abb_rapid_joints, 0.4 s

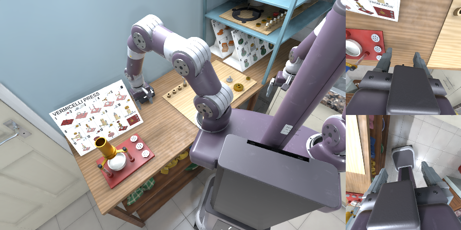R joints -24 18 28 107 0 26 24, 370 -50 264, 0 0 -100, 0 -100 0, 94. L joints 78 31 33 87 0 29 -21, 148 584 210, 0 0 -100, 84 -55 0, 60. Torso joints 858. Base. Camera -344 92 948, 51 34 -79, 42 -90 -12
T_ROB_R: MoveAbsJ [-24.0,18.2,28.4,107.3,-0.1,26.1,24.1], vmax, fine, tool0;
T_ROB_R: g_MoveTo 94.0;
T_ROB_L: MoveAbsJ [77.5,31.3,33.0,86.5,0.0,28.9,-20.9], vmax, fine, tool0;
T_ROB_L: g_MoveTo 60.3;
Set_torso [857.5];
Set_base [0.0,0.0,0.0];

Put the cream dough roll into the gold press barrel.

T_ROB_R: MoveAbsJ [-24.0,18.2,28.4,107.4,0.0,26.1,24.0], vmax, fine, tool0;
T_ROB_L: MoveAbsJ [69.4,34.9,32.9,83.9,1.0,28.0,-2.3], vmax, fine, tool0;
T_ROB_L: g_MoveTo 58.4;
Set_base [-0.1,0.1,0.0];
